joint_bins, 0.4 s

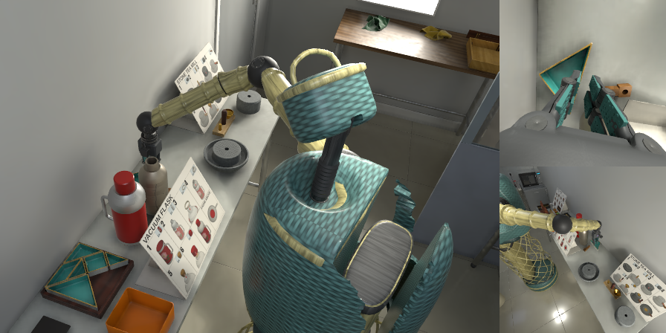R joints 96 37 55 83 -80 -60 -60, 837 -253 98, 0 0 -100, -98 -21 0, 18. Torso joints 845. Base. Camera -134 685 1388, 35 -64 -69, -83 -55 9

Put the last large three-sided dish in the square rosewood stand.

120 124 125 122 127 135 126 41 127 128 128 128
